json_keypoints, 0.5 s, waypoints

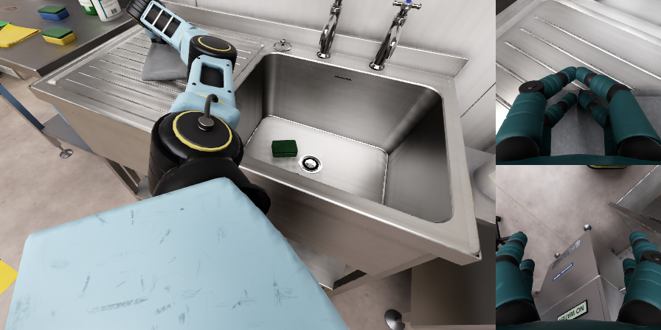R 418 -242 1033, 0 0 -100, 0 100 0, 112, tips 19 -66 131, 19 66 131, -19 66 131, -19 -66 131. L 90 954 945, 18 77 -62, 97 -22 0, 0, tips 19 2 132, 19 -8 132, -19 -9 133, -19 7 133. Camera 77 71 1301, 20 56 -80, 94 -34 0
{"right": {"points": [418.1, -241.4, 1153.3, 417.8, -307.4, 1033.4, 417.8, -175.7, 1033.2], "thumb": [18.6, -65.9, 131.1], "index": [18.6, 65.8, 131.2], "middle": [-18.6, 65.8, 131.2], "ring": [-18.6, -65.8, 131.2]}, "left": {"points": [69.1, 861.4, 1019.0, 100.0, 951.4, 945.2, 80.5, 955.9, 945.2], "thumb": [18.7, 2.5, 131.7], "index": [18.6, -7.7, 132.4], "middle": [-18.6, -9.3, 132.7], "ring": [-18.6, 7.5, 132.5]}}

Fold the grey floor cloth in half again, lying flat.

{"right": {"points": [418.3, -241.2, 1153.3, 418.1, -307.3, 1033.4, 417.9, -175.6, 1033.1], "thumb": [18.6, -65.8, 131.2], "index": [18.6, 65.7, 131.2], "middle": [-18.6, 65.7, 131.2], "ring": [-18.6, -65.7, 131.2]}, "left": {"points": [64.2, 863.2, 1018.6, 95.9, 953.2, 945.1, 76.4, 957.7, 945.0], "thumb": [18.7, -12.4, 123.5], "index": [18.6, 15.0, 119.9], "middle": [-18.6, 15.7, 119.7], "ring": [-18.6, -16.8, 119.6]}}
